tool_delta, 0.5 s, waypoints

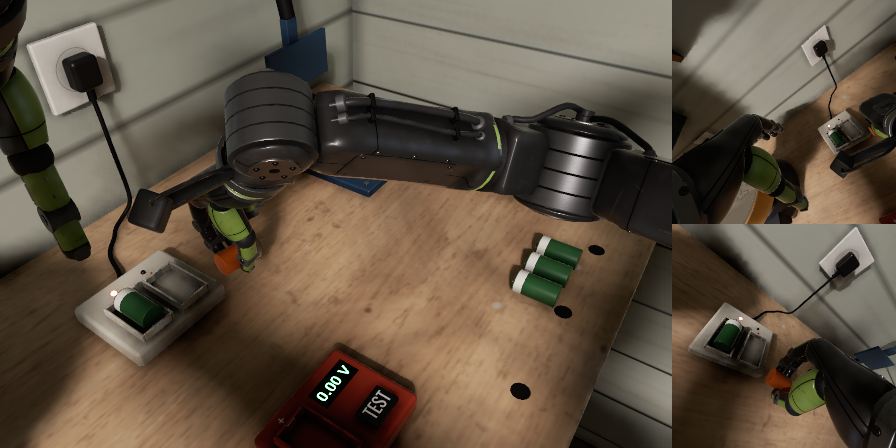R -119 397 443, 8 99 7, -67 0 74, 20, tips 15 29 124, 24 64 125, 6 64 125, -10 42 56, -22 42 51. L -208 209 281, 0 100 0, 81 0 -59, 96, tips 15 12 123, 21 -106 124, 4 -106 125, -13 -107 122, -28 -104 102. Camera 1337, -2 63 78, 100 3 0

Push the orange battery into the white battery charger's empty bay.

R509506492496501462485t501511497i499493498m499494498r500500500l501500500 L500500500500500500500
